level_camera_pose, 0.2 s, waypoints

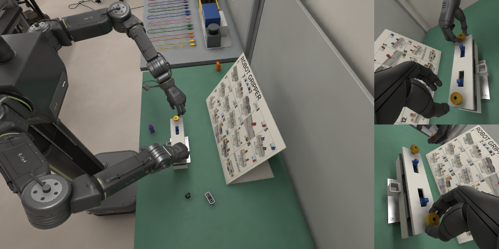R -85 782 370, 0 100 0, 64 1 77, 18, tips 12 22 104, 21 52 106, 5 53 105, -8 36 48, -18 35 43. L -95 734 570, -1 100 0, -69 0 72, 32, tips 12 -17 105, 20 -61 106, 5 -61 106, -9 -33 55, -18 -32 50. Base. Camera 912, -5 83 56, 100 7 0
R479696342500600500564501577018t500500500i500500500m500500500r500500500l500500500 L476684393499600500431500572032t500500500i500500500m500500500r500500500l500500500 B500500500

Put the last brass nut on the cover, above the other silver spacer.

R479696342500600499564501577003t501511497i499494498m500497499r500500499 L477685393500600499447501585032
